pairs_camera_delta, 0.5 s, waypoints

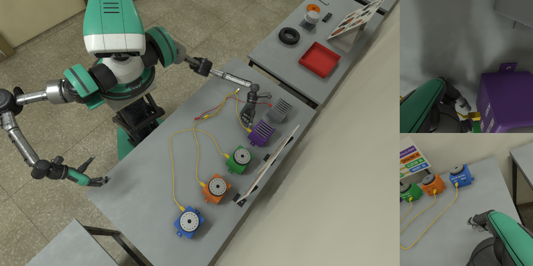R -447 158 1013, 47 -31 82, 57 82 -1, 96, tips 15 -12 123, 21 106 124, 4 106 125, -13 107 122, -28 104 102. L 297 -43 1337, -6 94 -34, 24 -32 -92, 3, tips 10 -35 124, 15 -61 126, 7 -45 62, -10 -43 56, -22 -42 51. Base. Camera 1207, 9 -43 -90

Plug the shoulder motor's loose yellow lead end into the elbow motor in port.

R: position x=+0 y=+0 z=+0 rotation rx=-0.1 ry=-0.1 rz=+0.0 thumb thumb_x=+0 thumb_y=+0 thumb_z=+0 | L: position x=-4 y=-62 z=-12 rotation rx=-0.1 ry=+0.1 rz=+0.0 grip=+12 thumb thumb_x=+4 thumb_y=+9 thumb_z=+1 index index_x=-1 index_y=-7 index_z=-1 middle middle_x=+0 middle_y=+1 middle_z=+9 ring ring_x=+0 ring_y=+3 ring_z=+8 little little_x=+1 little_y=+3 little_z=+7 | base forward=+0 left=+0 turn_left=+0.0
